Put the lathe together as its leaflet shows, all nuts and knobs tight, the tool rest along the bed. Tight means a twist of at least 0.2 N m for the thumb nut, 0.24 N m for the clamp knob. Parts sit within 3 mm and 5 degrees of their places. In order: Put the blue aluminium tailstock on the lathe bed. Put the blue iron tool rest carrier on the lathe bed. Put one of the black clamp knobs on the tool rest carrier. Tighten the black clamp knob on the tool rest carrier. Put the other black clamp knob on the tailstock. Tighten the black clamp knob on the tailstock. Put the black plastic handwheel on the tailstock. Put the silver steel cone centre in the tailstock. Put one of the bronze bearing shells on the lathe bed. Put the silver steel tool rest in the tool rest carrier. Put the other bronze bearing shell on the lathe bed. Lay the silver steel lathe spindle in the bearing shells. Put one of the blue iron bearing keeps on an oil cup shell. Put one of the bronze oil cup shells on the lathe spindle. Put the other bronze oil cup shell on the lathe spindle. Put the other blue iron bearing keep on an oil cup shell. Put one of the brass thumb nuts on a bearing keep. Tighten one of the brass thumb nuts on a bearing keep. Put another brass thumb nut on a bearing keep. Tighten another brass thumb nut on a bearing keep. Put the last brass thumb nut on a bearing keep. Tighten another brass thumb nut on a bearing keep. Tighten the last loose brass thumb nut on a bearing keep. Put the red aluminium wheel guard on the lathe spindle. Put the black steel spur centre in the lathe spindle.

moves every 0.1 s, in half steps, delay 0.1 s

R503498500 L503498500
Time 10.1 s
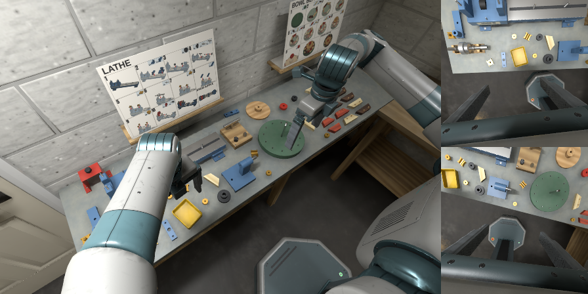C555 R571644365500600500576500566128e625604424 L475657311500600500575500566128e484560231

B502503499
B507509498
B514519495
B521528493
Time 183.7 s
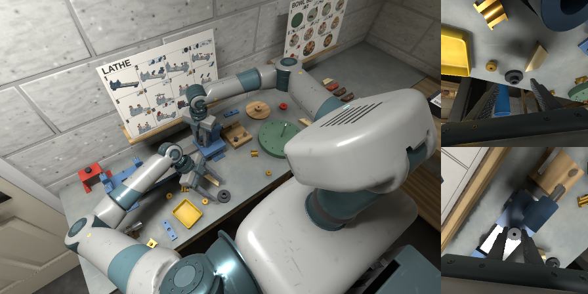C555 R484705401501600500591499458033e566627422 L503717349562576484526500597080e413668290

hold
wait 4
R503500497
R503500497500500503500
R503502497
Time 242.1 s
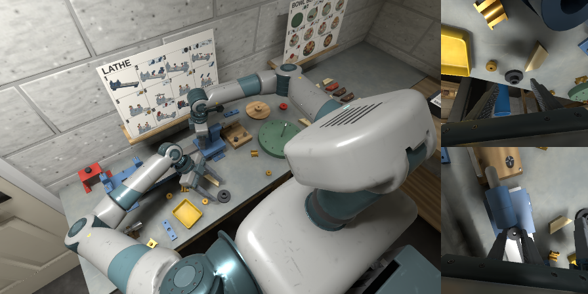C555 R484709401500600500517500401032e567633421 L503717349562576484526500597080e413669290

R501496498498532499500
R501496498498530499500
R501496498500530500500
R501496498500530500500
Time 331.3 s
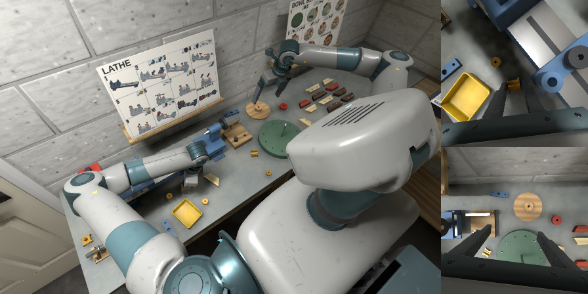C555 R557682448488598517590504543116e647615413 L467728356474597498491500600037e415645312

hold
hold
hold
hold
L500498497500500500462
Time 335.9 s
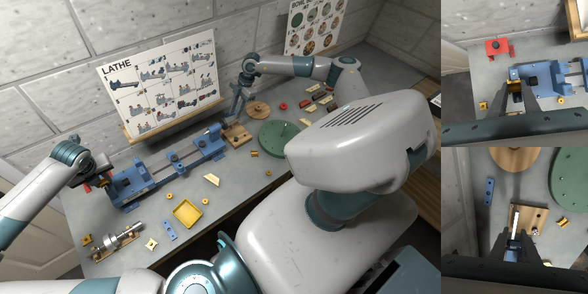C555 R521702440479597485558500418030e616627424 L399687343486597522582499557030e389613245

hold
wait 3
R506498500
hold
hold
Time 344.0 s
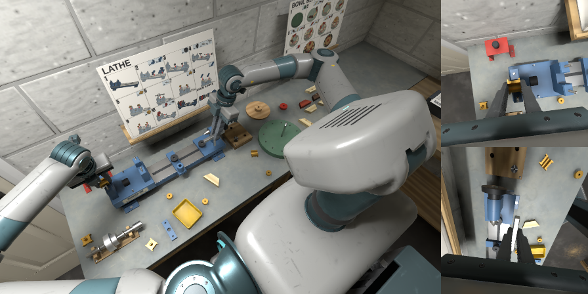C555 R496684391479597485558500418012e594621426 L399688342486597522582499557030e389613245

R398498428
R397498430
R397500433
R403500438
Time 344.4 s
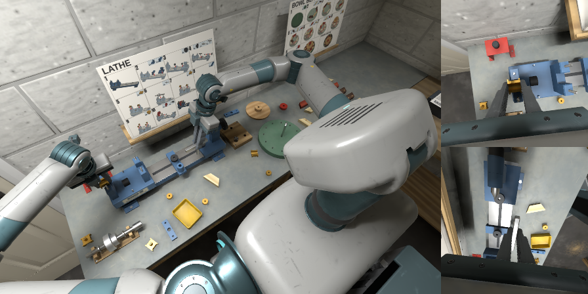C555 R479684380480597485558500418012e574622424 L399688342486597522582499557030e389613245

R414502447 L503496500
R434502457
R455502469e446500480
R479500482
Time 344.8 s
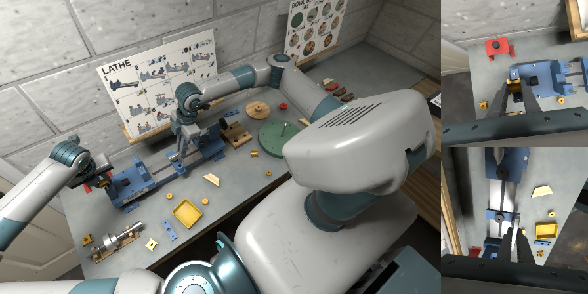C555 R465685371479597485558500418012e557623419 L399688342486597522582499557030e389613245

hold
hold
hold
hold
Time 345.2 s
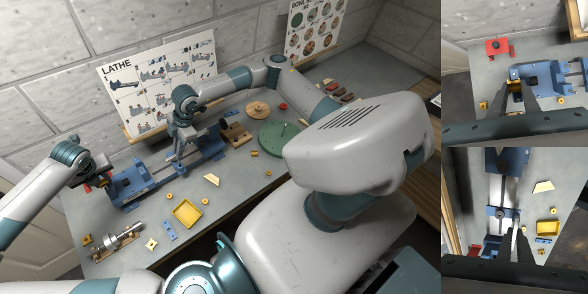C555 R463685370479597485558500418012e553622418 L399687342486597522582499557030e389613245

R503500500
R503504500
R504508501498500499500
R507512501
R507510501
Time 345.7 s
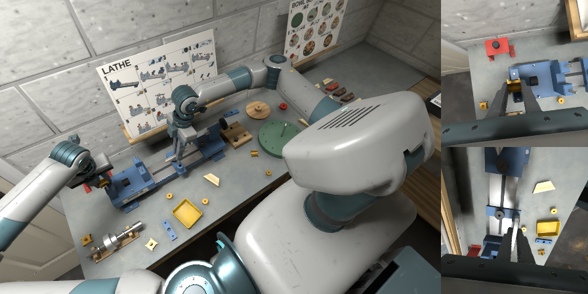C555 R463686370479597485558500418012e553623418 L399688342486597522582499557030e389613245

R507508501
hold
hold
hold
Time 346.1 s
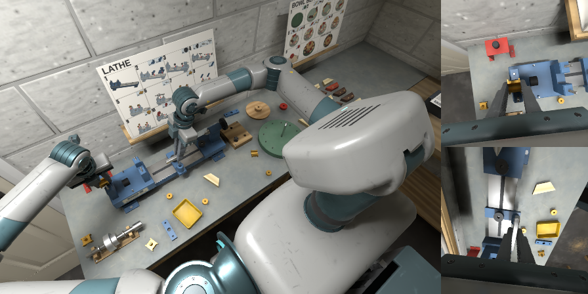C555 R463688370480597485558499418012e554624418 L399688342486597522582499557030e389613245

hold
hold
hold
R506496500
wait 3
R503498500
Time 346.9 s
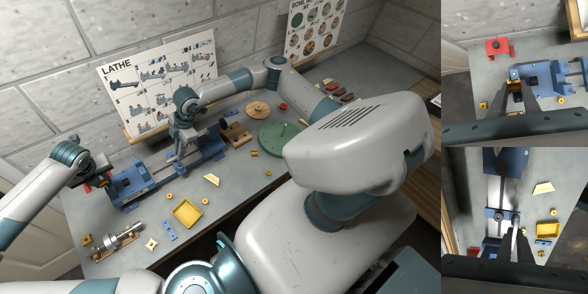C555 R464688370480597485558499418012e554624418 L399688342486597522582499557030e389613245

hold
R501500498
R503502497500500503500
R503506497
R503508497
R503510500
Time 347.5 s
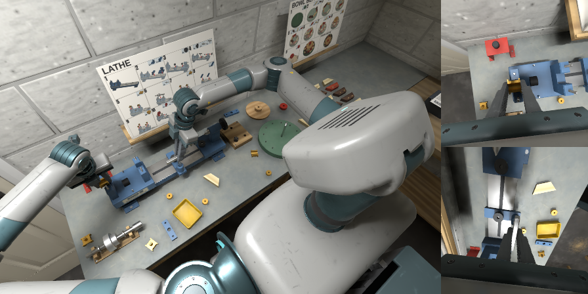C555 R464689370479597485558500418012e554625418 L399688342486597522582499557030e389613245

R503510500
R503510500
R503508500
R503508500
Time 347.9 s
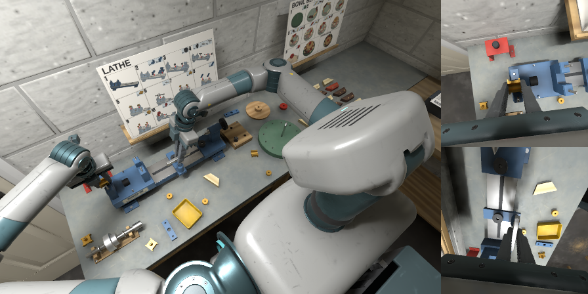C555 R464691370479597485558500418012e554626418 L399688342486597522582499557030e389613245

R503510500
R504510498
R504510498
R504510498
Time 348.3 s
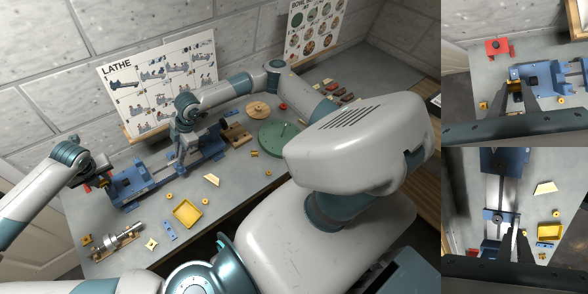C555 R464693370479596485558500418012e555627418 L399688342486597522582499557030e389613245

R503510500
R503510500
R503508500
R503508497
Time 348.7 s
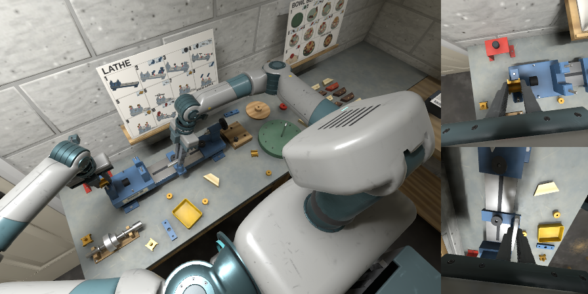C555 R464695370479597485558500418012e555629418 L399688342486597522582499557030e389613245

R504508498
R504508498
R504508498
R503508500
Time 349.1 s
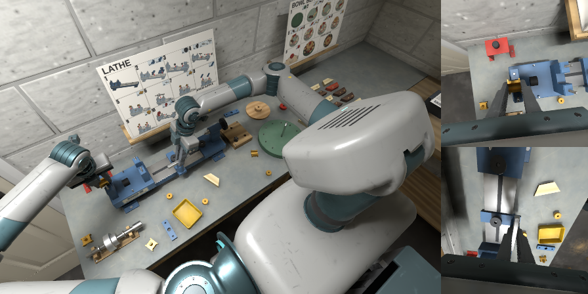C555 R464697370479597485558500418012e555630418 L399688342486597522582499557030e389613245

R503508500
R503508500
R504508498
R503498500
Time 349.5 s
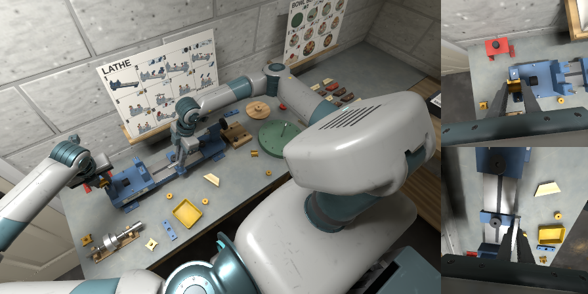C555 R464698370478596485558500418012e555631417 L399687342486597522582499557030e389613245

hold
hold
hold
hold
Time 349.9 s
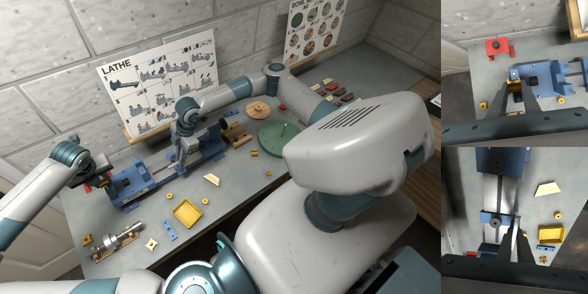C555 R464698370479596485558500418012e555631417 L399688342486597522582499557030e389613245

hold
R504500498
R504502498
R504506498
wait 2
R503508500
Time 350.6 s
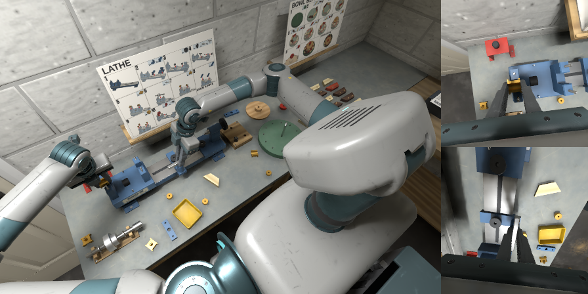C555 R464698370478596485558500418012e555631418 L399687342486597522582499557030e389613245

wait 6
R503498500
hold
hold
hold
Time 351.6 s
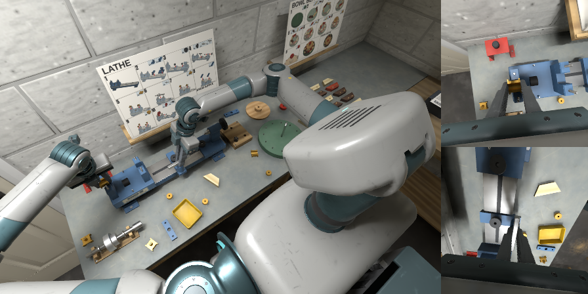C555 R464698370479596485558500418012e555631418 L399688342486597522582499557030e389613245

hold
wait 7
R503498500500500500524
hold
hold
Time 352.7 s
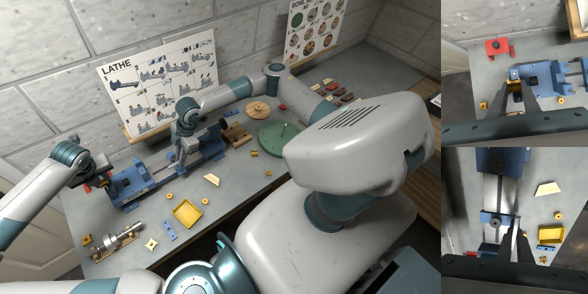C555 R464698370479596485558500418012e555631418 L399687342486597522582499557030e389613245

hold
hold
hold
hold
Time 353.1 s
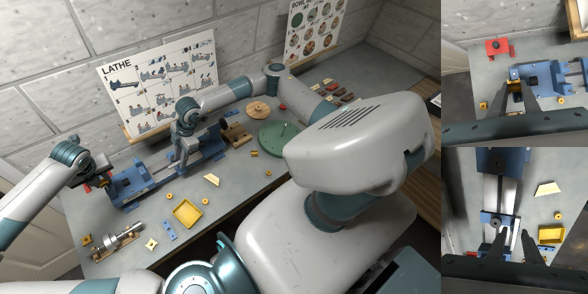C555 R464698370479596485558500418036e555631418 L399687342486597522582499557030e389613245

R501484498500500500505
R504468498
R519444503503496500500
R540432508507490498500
R572448517511480496500 L506496500
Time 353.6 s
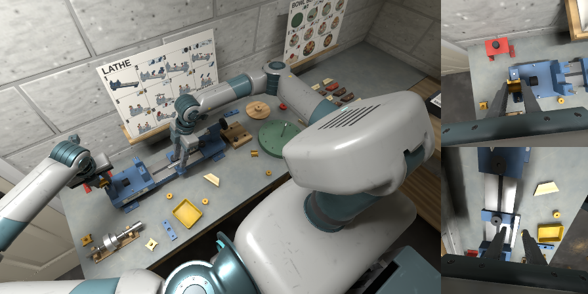C555 R464694370479597485558500418041e555628418 L399688342486597522582499557030e389613245

R598472524514472493503
R618496528515466492500
R629506531516464490500
R630508533516464490500
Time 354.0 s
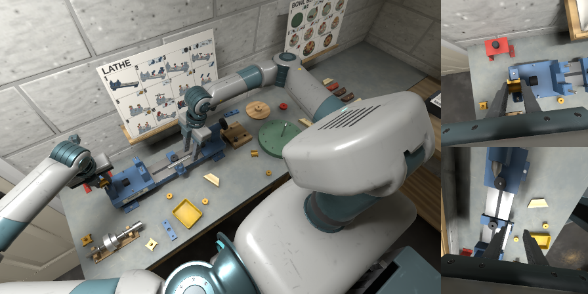C555 R477687373483598489568504427044e564622422 L399687342486597522582499557030e389613245

R630508533519464490504 L504498498
R627508533519464490500e586480516 L504496498
R627510533518466489500 L506496500
R622516536518464489500
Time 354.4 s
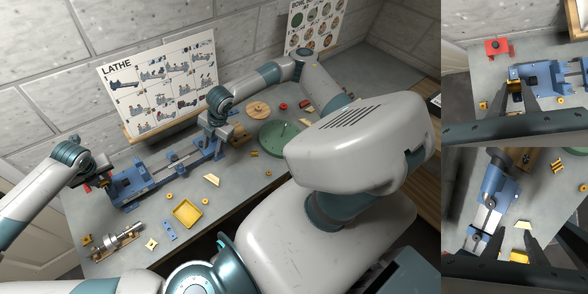C555 R498689379489599497582507443048e578620425 L399687342486597522582499557030e389613245

R617524542518464489500
R608534546519462490500 L503496500
R601542548519462490500
R596548548519462490500e575508496 L503494500
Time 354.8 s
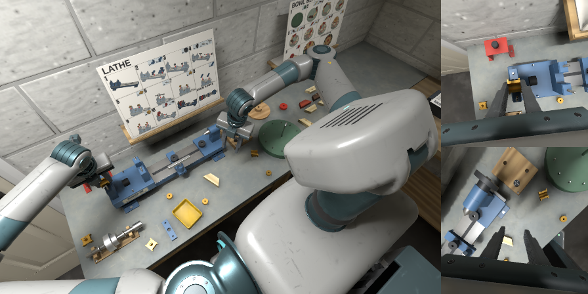C555 R517693386494600505592507462048e593619427 L400687343486597522582499557030e389613246

R592554550519462490500
R589556550519462490500 L506496500
R589556550519462490500 L506496500499500502500
R586558547519462490500
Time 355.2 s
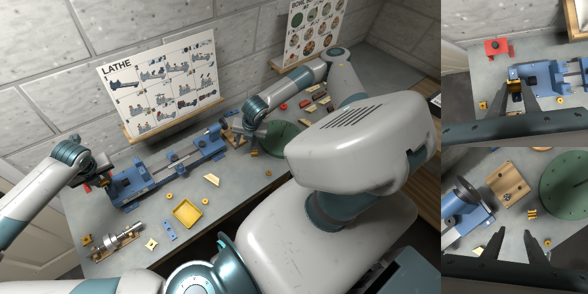C555 R532701394497599515599506484048e607621426 L400687343486597522582499557030e389613246

R580564542519464490500
R558572531514474493500
R536578520510484495500e521536491
R515568510504494498500 L501500498
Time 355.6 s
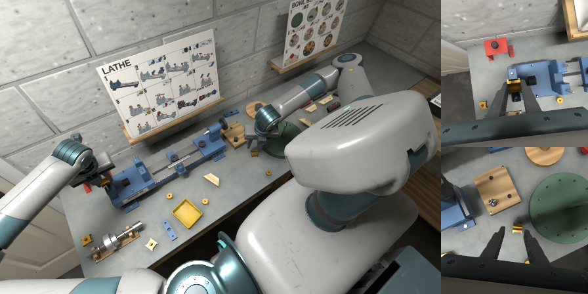C555 R545712401498597524600501505048e619625423 L400687343485597521582500557030e389613246

R506552502
R501530498 L503498500
hold
L504496498
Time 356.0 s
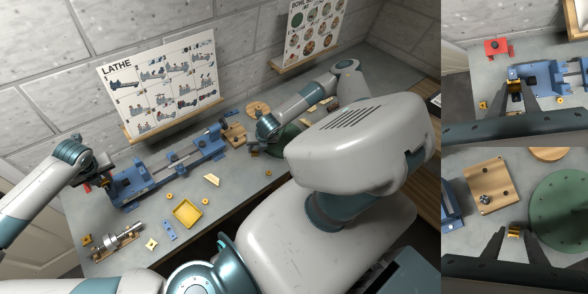C555 R547722403498597526600500508048e620630422 L400687343485597521582500557030e389613247

hold
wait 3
R500498500
R498498499
hold
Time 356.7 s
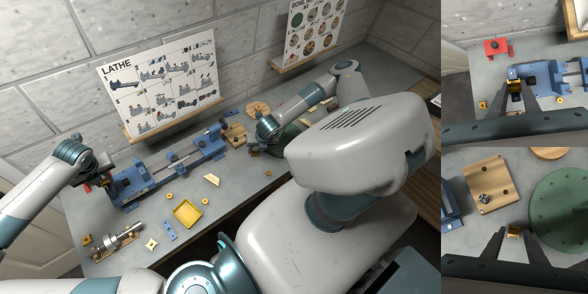C555 R547722403498597526600500507048e620630422 L400687343485597521582500557030e389613247

hold
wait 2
R501500498 L500498497502498501500
L500500497
R503504500 L500504497
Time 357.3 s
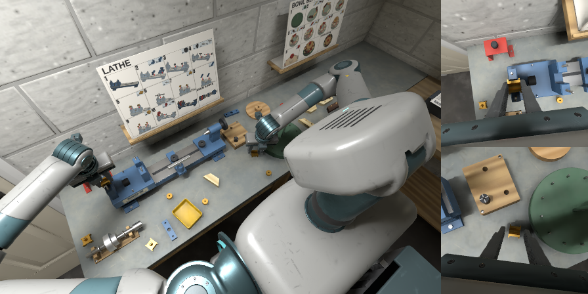C555 R546722403498597526600500507048e619630422 L400687343485597521582500557030e389613247

R503506500 L498508499
R502508501 L498510499
R502508501 L500510500
L501508498
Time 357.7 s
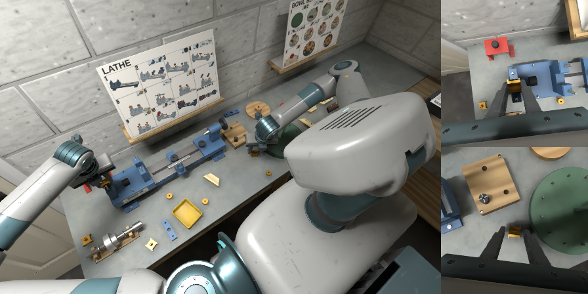C555 R547723403498597526600500507048e619631422 L400688343485596522582500558030e389614246

R501506498 L503508497
R501506498 L503508497
R501508498 L501510496
R503506500 L500510497
